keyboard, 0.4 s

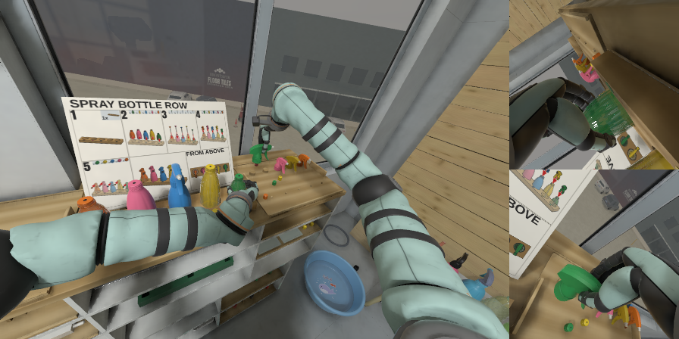R 66 254 523, 1 100 1, -20 -1 98, 13, tips 13 27 104, 17 52 105, 3 51 105. L 0 346 417, -46 29 84, -88 -1 -48, 43, tips 12 -9 104, 18 -68 105, 3 -62 105. Base. Head -31 19. Camera 414, 8 55 83, 99 -15 0

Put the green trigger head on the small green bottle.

R> a21 r8 s28 q28 x13 L> x15
